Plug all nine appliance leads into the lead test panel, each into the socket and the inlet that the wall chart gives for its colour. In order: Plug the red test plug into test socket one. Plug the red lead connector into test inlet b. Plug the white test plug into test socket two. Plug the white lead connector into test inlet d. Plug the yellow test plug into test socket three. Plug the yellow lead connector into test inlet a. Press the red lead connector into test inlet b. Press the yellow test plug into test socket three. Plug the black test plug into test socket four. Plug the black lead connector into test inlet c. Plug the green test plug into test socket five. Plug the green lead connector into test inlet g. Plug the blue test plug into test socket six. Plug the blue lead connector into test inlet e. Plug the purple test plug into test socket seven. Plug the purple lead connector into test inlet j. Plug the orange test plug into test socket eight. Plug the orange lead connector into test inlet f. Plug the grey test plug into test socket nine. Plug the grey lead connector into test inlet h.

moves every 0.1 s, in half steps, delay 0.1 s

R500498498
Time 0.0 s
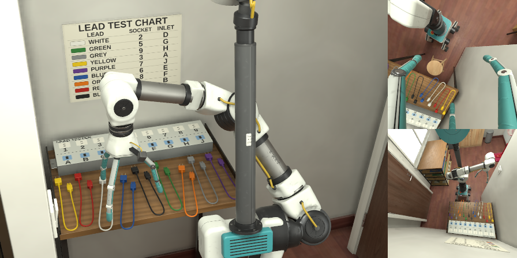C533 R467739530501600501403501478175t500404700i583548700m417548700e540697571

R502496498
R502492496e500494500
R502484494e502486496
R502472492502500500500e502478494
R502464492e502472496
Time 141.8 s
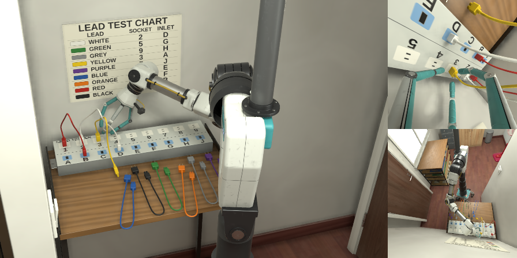C533 R429797693447584491421447471038t500471700i521512699m479512699e541743643

R616516405477494465500
R585540380475492463500
R549552365477492463500
R517554360479494464500
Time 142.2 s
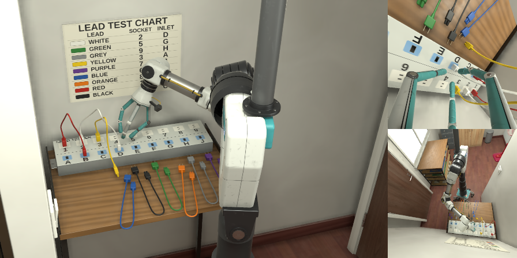C533 R449797680462590481413458473035t500476699i521512699m479512699e552743642

R495548372483494468500
R480540394487496476500
R480528426492498486500
R487516460
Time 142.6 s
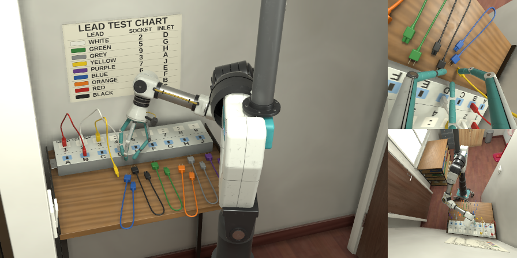C533 R452806658480593471408472474035t500476699i521512699m479512699e550745640

R496504482
hold
hold
hold
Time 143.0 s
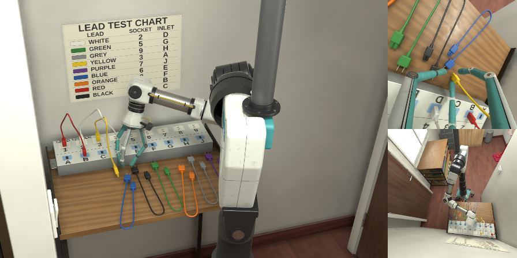C533 R450808653482593469407474474035t500476699i521512699m479512699e548746640

R496504504508498502500t500501500i499500500m501500500
R488514510514498504500t500505498i493496498m507497498
R474528505518496506500t500501500i499500500m501500500
R466536497514498506500
R468534491
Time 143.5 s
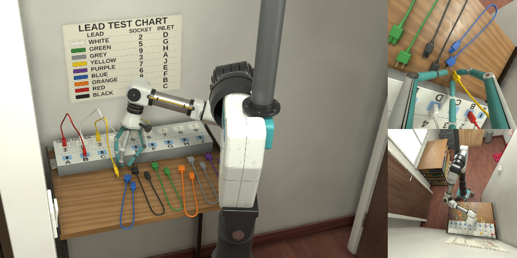C533 R448810655481595474408474472027t500479698i517510698m483510698e548746639

R478522491
R488510492
R496502496502500500500
hold
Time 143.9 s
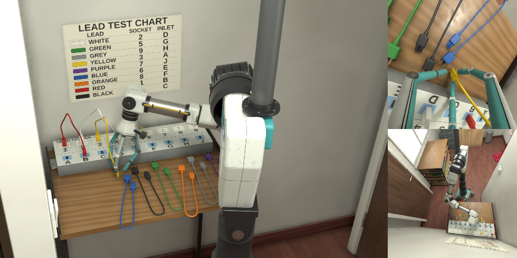C533 R443815654480595477408474470032t500477699i519511699m481511699e545747638

hold
hold
Rt500503500i498499500m502499500
Rt500508500i493496500m506496500
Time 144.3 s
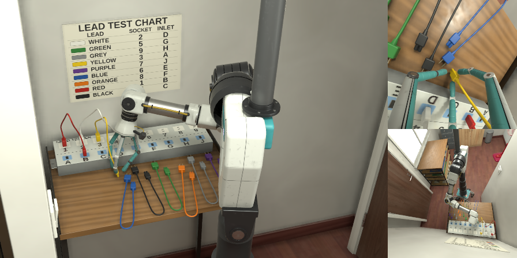C533 R443815654480595478408474470032t500478699i519511699m481511699e544747638

Rt500501500i498499500m502499500
Rt500507498i490494497m510494497
Rt500513495i482490493m518490493
Rt500518493i476487490m523487490
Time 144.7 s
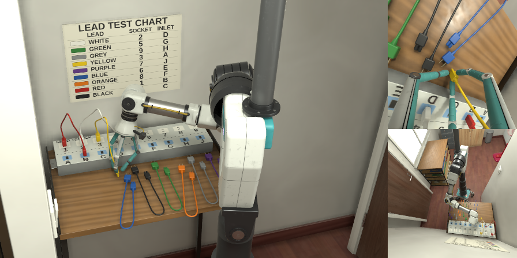C533 R443815654480595478408474470018t500486698i515507699m486507699e544747638

Rm522490491
Rt500509497m522491491
Rt500508498
Rm523491491
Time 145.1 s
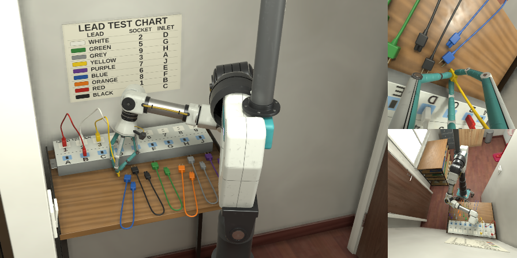C533 R443815654480595478408474470012t500492696i514505698m486505698e544747638

hold
R504496498e500504496
R506492498
R506478494
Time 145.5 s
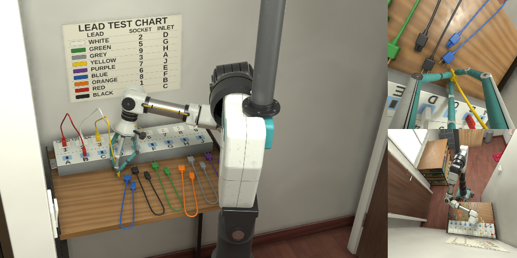C533 R443815654480595478408474470012t500492696i514505698m487505698e544748638

R502460486
R489436464502500502500
R471418441502500504500
R448414421502502506500
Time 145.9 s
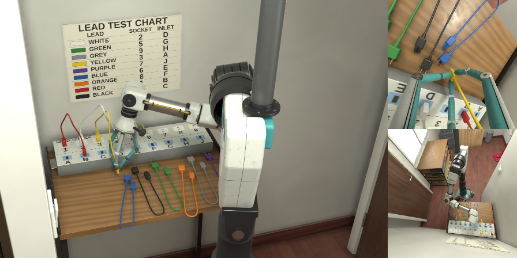C533 R443809651480595478408474470012t500492696i514505698m487504698e545748638

R426420414504502508500i476492490m523492491
R406436418506504510500
R388448429506504512500e412510486
R375462453508504514500t500511496i476489490m523490491e402508484
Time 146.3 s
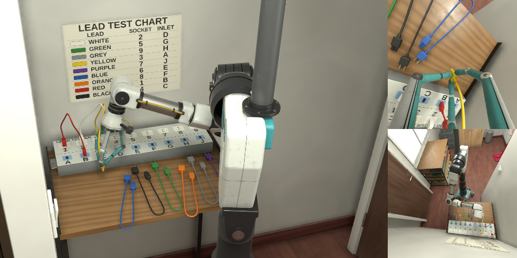C533 R430797638475595481409470471012t500492696i514505698m487505698e538748638

R370474481508504516500
R376488523510504516500
R389498559510504516500
R416512594508504514500
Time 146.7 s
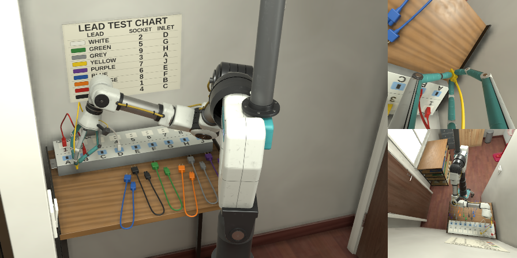C533 R408793636468594486411465471011t500492696i514504698m487504698e522749635

R439520615506504512500
R463524613504502508500
R478522599
R488520570
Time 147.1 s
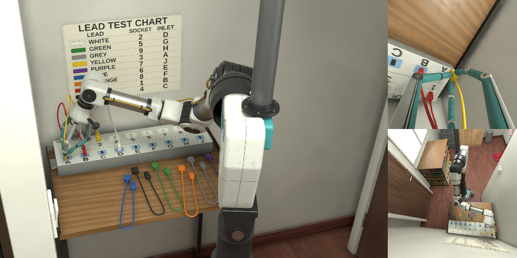C533 R397797654462592489412461471011t500492696i514504698m487504698e513744637

R493518548
R497510526
hold
R502498500502502502500
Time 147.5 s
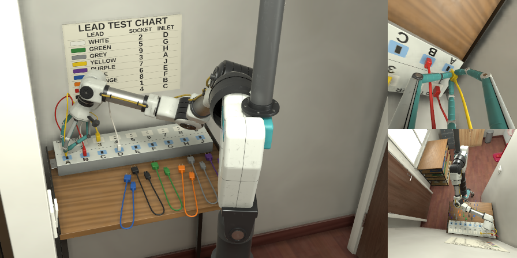C533 R395800662462592490413460471011t500492696i514504698m487504698e510742638

hold
hold
hold
R504506496508502496500
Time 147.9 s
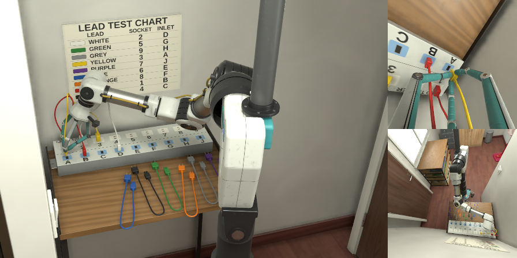C533 R395800662461592491413460472011t500492696i514504698m487504698e510742638

R506514494514504494500
R506516494514504494500
R504512498
R504506500
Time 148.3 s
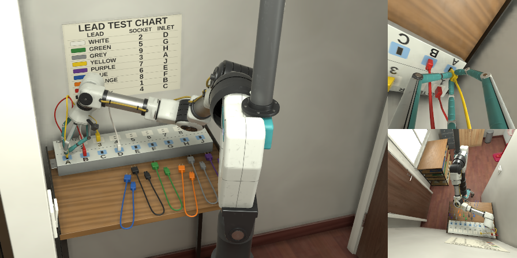C533 R396802662464593497411465471011t500493696i514504698m487504698e510743637

R502506500
R504506498
R504506498
R504504498
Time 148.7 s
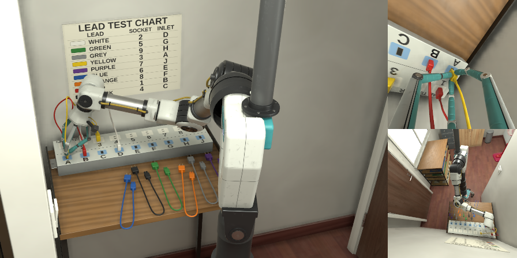C533 R396803662464593498411465471011t500493696i514504698m487505698e510743637

R504504498
R504504498
hold
hold
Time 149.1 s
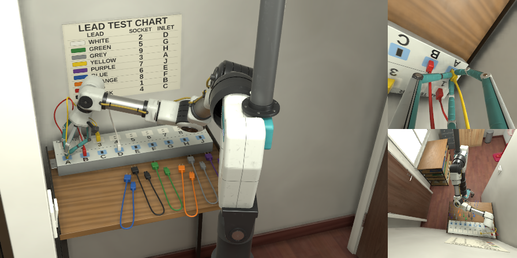C533 R396804662464593498411465471011t500493696i514505698m487505698e510743637

R504506500
R504510500
hold
R504508498
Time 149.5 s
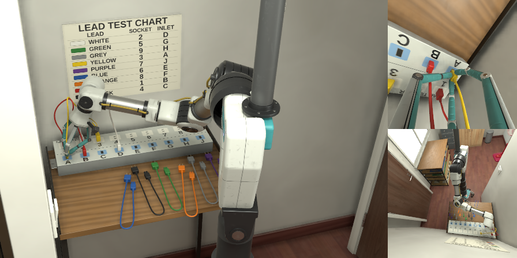C533 R396804662464593498411465471011t500493696i514505698m487505698e511744637

hold
hold
Rt500508498i478491492m521490492
Rt500499500i488497496m511496496
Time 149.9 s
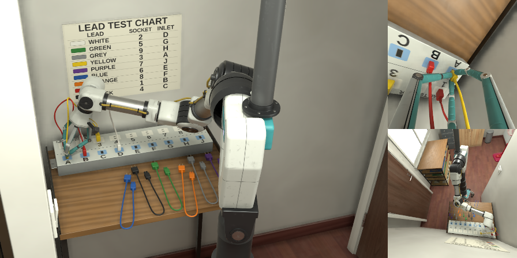C533 R396805662464593498411465471011t500493696i514505698m487505698e511744637

Rt500490503i500503500m500503500
Rt500487503i504506501m496505501
Rt500486503i504506501m496505501
Rt500489502i503504501m496504501
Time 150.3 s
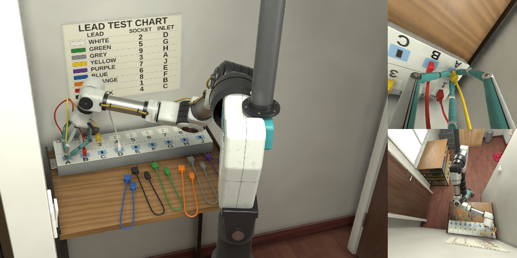C533 R396805662464593499411465471022t500485698i517509699m484509699e511744637

R502500500498498496500t500491502i501501501m498501501
R500498500496498488500t500492502m500500501
R498496500494498482500i499499500m501499500
R496492502491498478500
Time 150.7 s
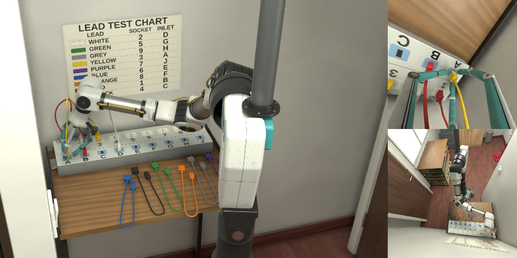C533 R396805662468595498410469471031t500478700i518511700m481511700e508743637

R498490502494496482500t500497501
R500488502496498488500
R502488502498498494500t500499500
Rt500501499
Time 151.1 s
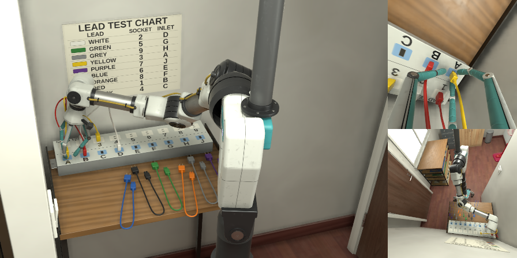C533 R396805662477597494407477471032t500475701i518511700m482510700e501739636

R502490500t500502499
Rt500502499
hold
Rt500502500
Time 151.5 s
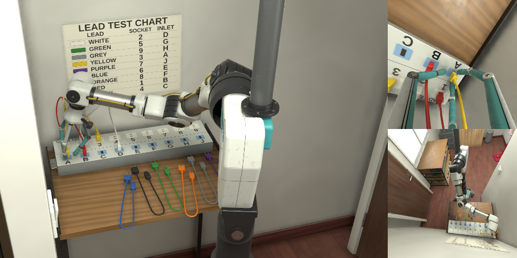C533 R396805662478597494407477471030t500478700i518511700m482510700e500739636

Rt500503500i497498500m502499500
Rt500508500i495497500m504497500
Rt500506500i495497500m504497500
Rt500506500i495497500m501500500
R502498498t500502499i497499499m502499499
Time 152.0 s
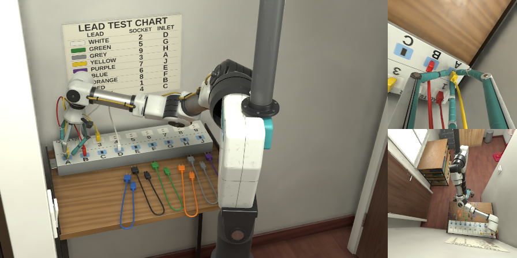C533 R396805662478597494407477471021t500484700i515508700m484509700e500739637

R502502498t500511496i484492494m515492494
R502506500t500520492i473485487m528485488
R502512498
R502516498t500516494i471485487m529485488
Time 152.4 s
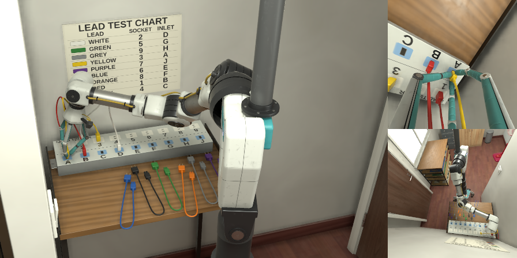C533 R396805662478597494407477471013t500492697i513506699m486506699e499738636

R502520498t500518493i468483485m532483486
R502522498t500520491i465481482m535482483
R504524498
R504528498t500519492
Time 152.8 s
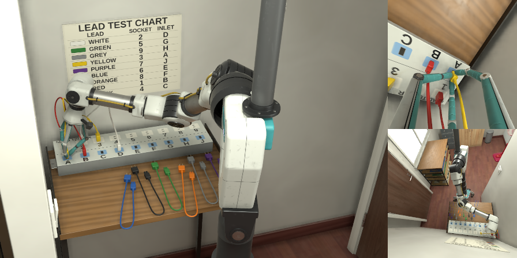C533 R395806662477597494407476471011t500494696i513506699m487506699e499738636

Ri465482483
R504522498
R504506498
R504496498
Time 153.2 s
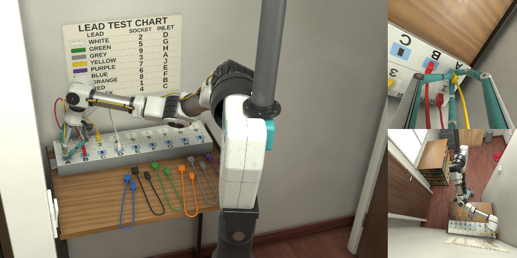C533 R396807662477597494407476471009t500496695i513505699m487506699e499739636

R504492496
R504488496
R504486496
R504488496
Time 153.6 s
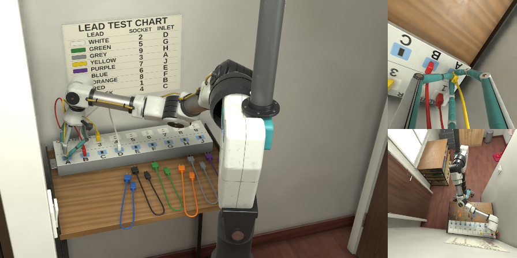C533 R396807662478597494407477471009t500495695i513505699m487506699e499739636

R504490498
R506494498
hold
hold
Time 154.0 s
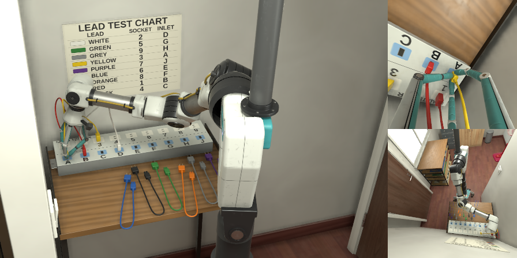C533 R396807662478597494407477471009t500495695i513504699m486506699e500739636

Rm534483484
Rt500510496i474488488m525487489
Rt500495502i491498497m509497497
Rt500485504i504505500m497504500
